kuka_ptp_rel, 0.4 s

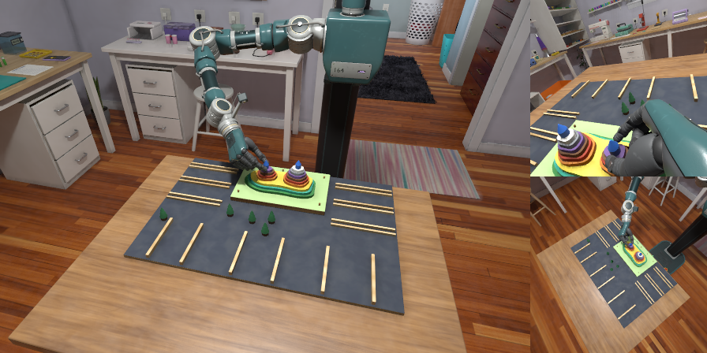R joints 48 83 -75 110 146 -16 -16, 478 -207 93, 0 79 -61, 100 3 5, 10, tips 14 29 125, 15 64 126, 7 44 68, -10 41 61, -22 40 55. Torso joints 614. Camera 1282 -31 667, -78 -17 -60, -21 98 0

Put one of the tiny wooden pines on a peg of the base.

PTP_REL {A1 2.84, A2 1.19, A3 -0.50, A4 1.40, A5 -4.40, A6 -0.88, A7 6.07}
GRIP(17.8)
SET_thumb({thumb_x 1.0, thumb_y -0.9, thumb_z -1.1})
SET_index({index_x 0.9, index_y 2.9, index_z -0.3})
SET_middle({middle_x -0.9, middle_y -0.8, middle_z 4.6})
SET_ring({ring_x 0.1, ring_y -1.0, ring_z 3.1})
SET_little({little_x 0.5, little_y -0.1, little_z 3.4})
